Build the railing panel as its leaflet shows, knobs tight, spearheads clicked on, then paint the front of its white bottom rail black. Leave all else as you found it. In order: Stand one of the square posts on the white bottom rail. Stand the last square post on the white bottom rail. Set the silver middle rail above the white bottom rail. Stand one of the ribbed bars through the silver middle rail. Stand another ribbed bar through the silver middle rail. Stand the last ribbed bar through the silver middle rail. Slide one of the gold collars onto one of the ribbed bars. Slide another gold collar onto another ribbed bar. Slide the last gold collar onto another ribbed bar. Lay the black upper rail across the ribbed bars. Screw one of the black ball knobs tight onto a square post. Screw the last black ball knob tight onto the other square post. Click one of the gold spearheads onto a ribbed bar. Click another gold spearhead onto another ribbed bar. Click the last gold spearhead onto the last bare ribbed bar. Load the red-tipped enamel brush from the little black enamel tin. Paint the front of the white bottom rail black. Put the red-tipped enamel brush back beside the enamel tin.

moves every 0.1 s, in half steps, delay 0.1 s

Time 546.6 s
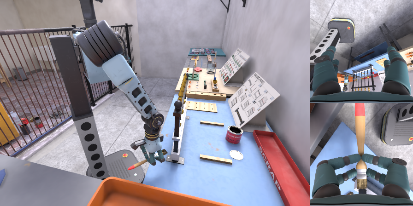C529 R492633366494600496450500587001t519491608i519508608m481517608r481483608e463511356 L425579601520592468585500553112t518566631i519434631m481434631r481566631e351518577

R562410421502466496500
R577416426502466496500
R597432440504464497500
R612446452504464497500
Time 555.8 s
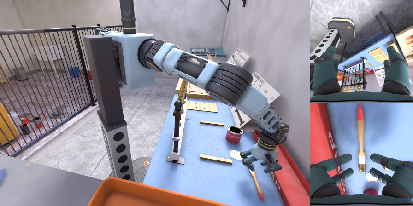C529 R605641358501600500403501526034t518475610i519525609m481525610r481475610e547538344 L477579577520592468584500553112t518566631i519434631m481434631r481566631e402518552

R498396499
R498410499
R496430498
R498452499
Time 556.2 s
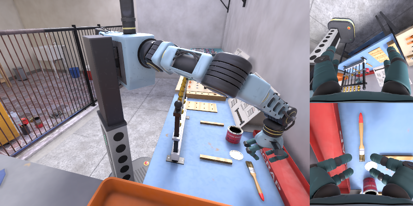C529 R605625358501600500403501526034t518475610i519525609m481525610r481475610e542530340 L477579577520592468584500553112t518566631i519434631m481434631r481566631e402518552

hold
hold
hold
R498498499
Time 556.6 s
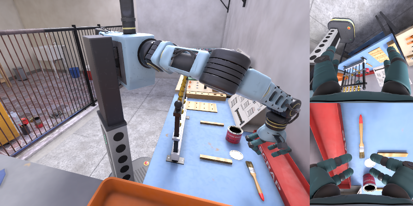C529 R605619359500600500403500526034t518475610i519525609m481525610r481475610e540528339 L477579577520592468584500553112t518566631i519434631m481434631r481566631e402518553

hold
hold
hold
hold
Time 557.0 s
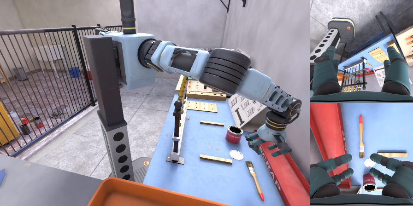C529 R605619358500600500403500526034t518475610i519525609m481525610r481475610e540528339 L477579577520592468584500553112t518566631i519434631m481434631r481566631e402518552

hold
hold
hold
hold
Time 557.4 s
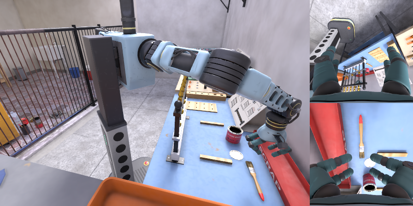C529 R605619358500600500403500526034t518475610i519525609m481525610r481475610e540528339 L477579577520592468584500553112t518566631i519434631m481434631r481566631e402518552

hold
hold
hold
hold
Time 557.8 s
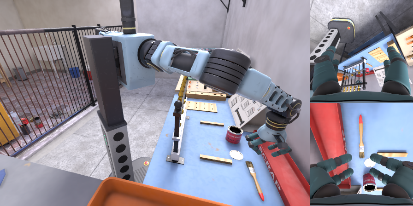C529 R605619358500600500403500526034t518475610i519525609m481525610r481475610e540528339 L477579577520592468584500553112t518566631i519434631m481434631r481566631e402518552

hold
hold
hold
hold
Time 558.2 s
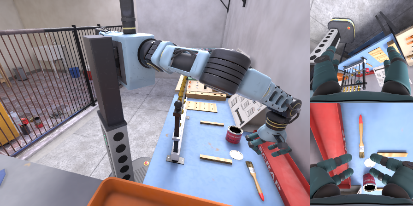C529 R605619358500600500403500526034t518475610i519525609m481525610r481475610e540528339 L477579577520592468584500553112t518566631i519434631m481434631r481566631e402518552

done
